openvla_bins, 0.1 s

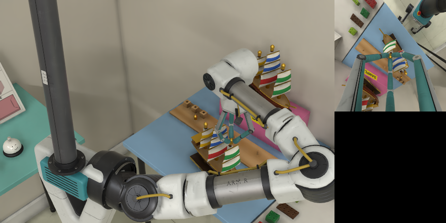R 195 83 1435, 3 69 72, -86 -36 37, 10, tips 0 -11 199, 9 6 199, -10 6 199. Base. Camera 1230, -4 -75 -66

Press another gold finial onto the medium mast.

128 128 128 128 128 128 0 128 128 128 128 128 128 128 128 128 128 128 128
